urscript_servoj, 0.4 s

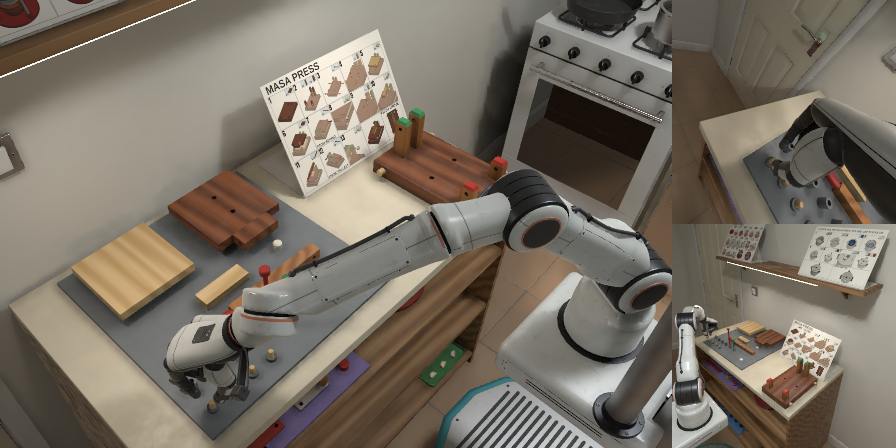R joints -61 44 67 -39 46 34, 484 680 71, 0 0 -100, 85 53 0, 10, tips 21 44 176, 22 89 178, 9 62 106, -14 57 94, -30 56 85. Torso joints 480. Base. Camera -80 916 1070, 50 -50 -71, -70 -71 1
servoj([-1.0706, 0.7607, 1.1637, -0.6862, 0.8043, 0.5865])
rq_move(236)
set_thumb([0.021, 0.044, 0.176])
set_index([0.022, 0.089, 0.178])
set_middle([0.009, 0.062, 0.106])
set_ring([-0.014, 0.057, 0.094])
set_little([-0.030, 0.056, 0.085])
set_torso([0.480])
set_base([0.000, 0.000, 0.0000])

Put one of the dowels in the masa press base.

servoj([-1.0692, 0.7558, 1.1758, -0.6871, 0.7963, 0.5925])
set_thumb([0.021, 0.044, 0.177])
set_index([0.022, 0.090, 0.178])
set_middle([0.009, 0.062, 0.105])
set_base([0.000, 0.000, 0.0006])
